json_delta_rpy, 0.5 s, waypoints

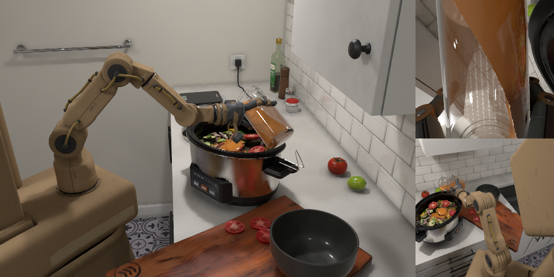R 467 -357 305, 79 -61 -9, 27 48 -84, 72, tips 0 -43 122, 10 45 123, -10 42 123. Camera -425 -892 724, 69 58 -43, 64 -77 -3

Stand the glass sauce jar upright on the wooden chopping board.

{"arm": {"position": {"x": -4.9, "y": -14.2, "z": 11.1}, "rotation": {"roll": 12.7, "pitch": -3.8, "yaw": -0.9}, "grip": 0.54, "thumb": {"thumb_x": 0.0, "thumb_y": 29.7, "thumb_z": -4.0}, "index": {"index_x": 0.0, "index_y": -27.6, "index_z": -2.1}, "middle": {"middle_x": 0.0, "middle_y": -26.7, "middle_z": -2.8}}}
